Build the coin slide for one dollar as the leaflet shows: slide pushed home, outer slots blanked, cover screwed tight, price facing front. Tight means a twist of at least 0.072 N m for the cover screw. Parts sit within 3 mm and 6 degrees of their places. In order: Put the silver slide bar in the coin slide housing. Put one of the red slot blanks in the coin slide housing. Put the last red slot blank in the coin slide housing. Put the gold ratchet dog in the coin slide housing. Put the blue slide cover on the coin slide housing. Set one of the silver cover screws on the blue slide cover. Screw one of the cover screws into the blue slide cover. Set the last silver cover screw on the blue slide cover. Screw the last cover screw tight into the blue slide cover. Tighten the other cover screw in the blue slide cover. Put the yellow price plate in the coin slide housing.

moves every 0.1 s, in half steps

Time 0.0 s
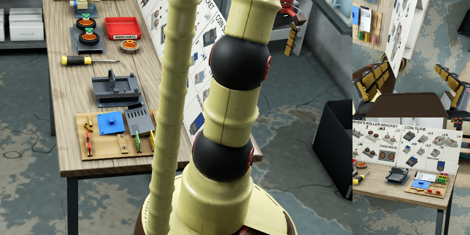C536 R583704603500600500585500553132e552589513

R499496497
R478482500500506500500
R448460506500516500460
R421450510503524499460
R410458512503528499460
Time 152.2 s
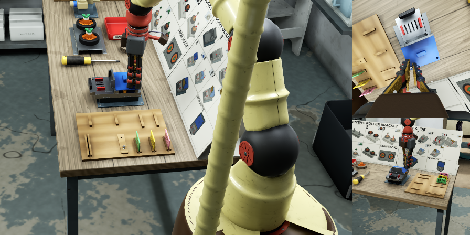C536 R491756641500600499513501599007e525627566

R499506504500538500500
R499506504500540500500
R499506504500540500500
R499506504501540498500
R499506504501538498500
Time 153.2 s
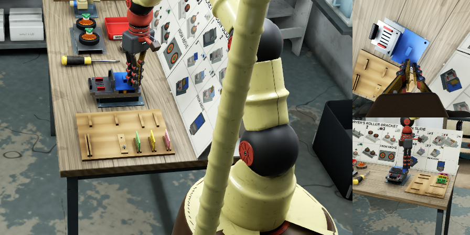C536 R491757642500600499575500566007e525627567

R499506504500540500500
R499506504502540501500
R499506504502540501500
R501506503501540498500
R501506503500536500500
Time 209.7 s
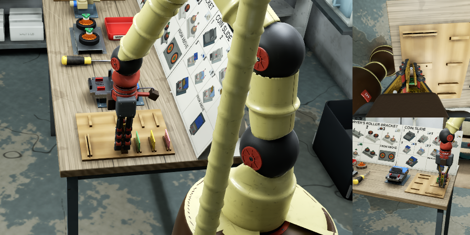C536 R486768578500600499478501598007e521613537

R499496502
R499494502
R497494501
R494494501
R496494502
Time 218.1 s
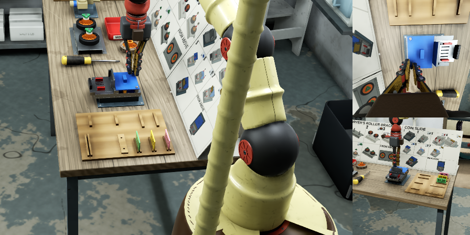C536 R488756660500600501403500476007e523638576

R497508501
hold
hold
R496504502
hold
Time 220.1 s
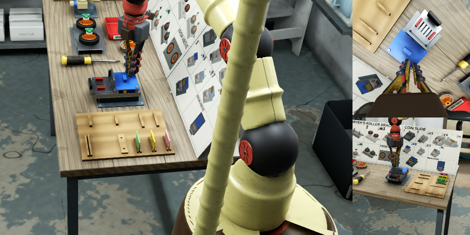C536 R486757660500600500419500558007e522639577

R495506504500540500500
R495506504500540500500
R495506504500538500500
R495506504500538500500
R495506504500538500500
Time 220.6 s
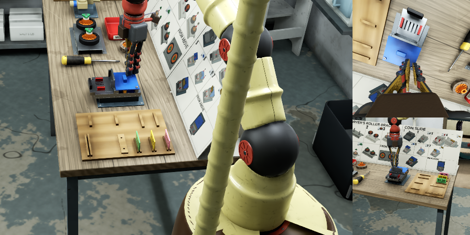C536 R486757661500600500444500583007e522640577

R497508505500538500500
R497508505500538500500
R497506505500538500500
R497506505500538500500
R498506503500538500500
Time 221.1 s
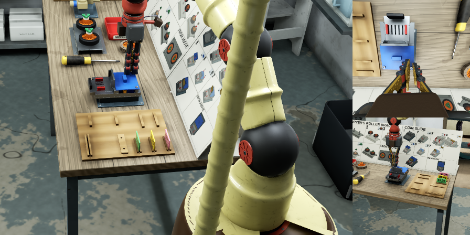C536 R486757661500600499475501597007e522640578

R498506503500538500500
R497506505501540498500
R497508505501540498500
R497508505500538500500
R497508505500538500500
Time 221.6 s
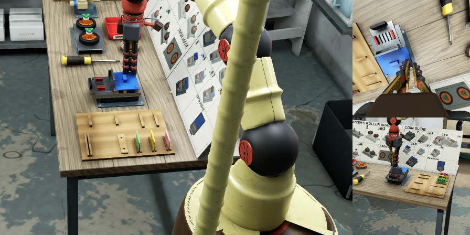C536 R486757662500600500510500600007e522641578

R498508503500538500500
R499508504500538500500
R499508504500538500500
R499508504500538500500
R499508504500538500500
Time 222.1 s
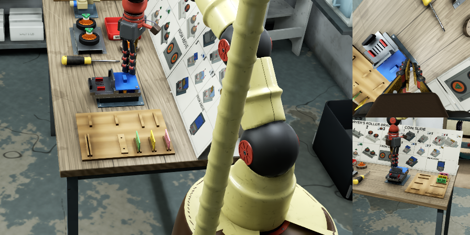C536 R486757663499600500543501590008e522641578

R499508504500538500500
R499508504501538498500
R499508504501538498500
R501508503500538500500
R501508503500540500500
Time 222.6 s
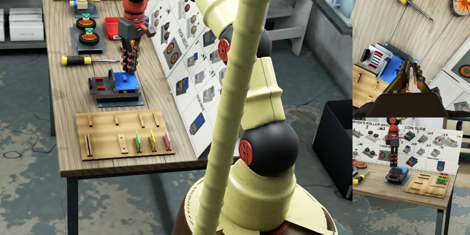C536 R486757663500600500571501571008e522641579

R501508503500540500500
R501508503500538500500
R501508503500538500500
R501508503500538500500
R501508503500536500500
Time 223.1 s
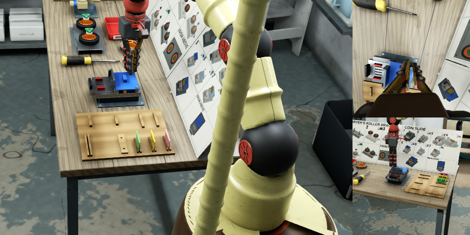C536 R487757664499600500591501542008e522641579

R501508503501522498500
hold
R499508502498502499500
hold
hold
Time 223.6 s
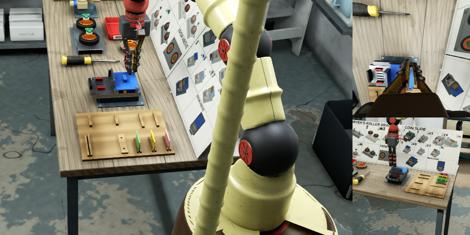C536 R487757664499600499595501532008e522641579

R500508500501514498500
R500508500501530498500
R502508501500538500500
R502508501500538500500
R500508500500538500500
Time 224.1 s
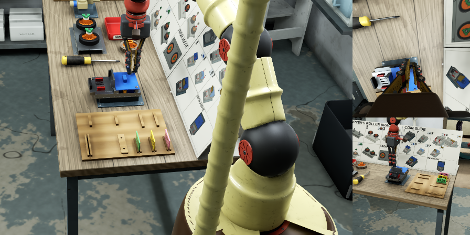C536 R488757664499600500600501509008e523641579

R500508500501538498500
R500508500500538500500
R500508500500538500500
R500508500500540500500
R500508500499540497500
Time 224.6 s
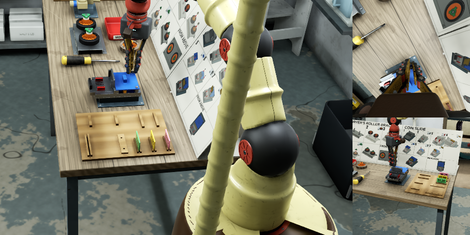C536 R489757664499600500597501474008e523640579

R500508500498538499500
R500508500500538500500
R501508498500540500500
R499508497501540498500
R499508497500538500500
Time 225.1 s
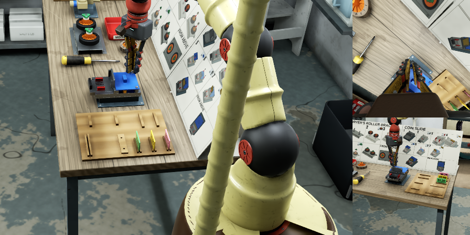C536 R489757663499600500582501442008e523640578

R499508497500538500500
R499510497498538499500
R499510497498538499500
R499508497498538499500
R499508497500540500500
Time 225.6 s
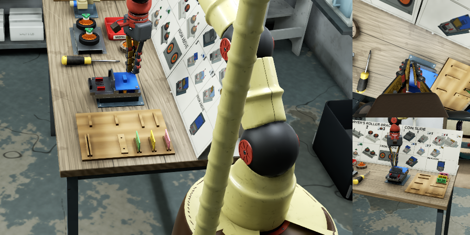C536 R490757663499600500557501418008e524640578

R499508497501540498500
R498508499501538498500
R497508498498538499500
R497508498498538499500
R497510498500538500500
